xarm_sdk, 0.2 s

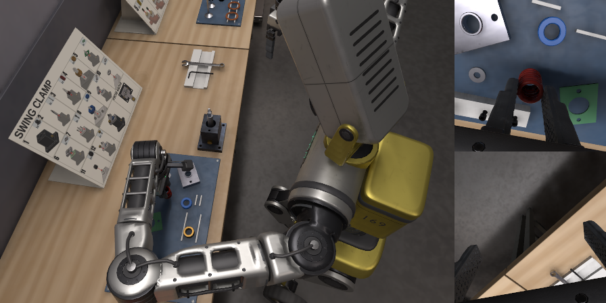R 309 -360 234, 0 0 -100, 25 97 0, 110. L 445 161 68, 0 0 -100, -31 95 0, 27. Base. Camera 108 393 898, 24 -44 -87, -90 -44 -2
right.set_servo_cartesian([308.9, -360.1, 234.0, 179.9, -0.1, 165.4])
right.set_gripper_position(850)
left.set_servo_cartesian([445.3, 161.0, 67.6, -179.9, 0.0, -161.7])
left.set_gripper_position(208)
base.move(0.0, 0.0, 0.0)

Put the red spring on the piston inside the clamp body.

right.set_servo_cartesian([308.6, -360.4, 234.0, 179.9, -0.1, 165.4])
left.set_servo_cartesian([442.4, 125.5, 103.8, -179.9, 0.0, -161.0])
left.set_gripper_position(4)
base.move(-0.2, 0.0, 0.0)
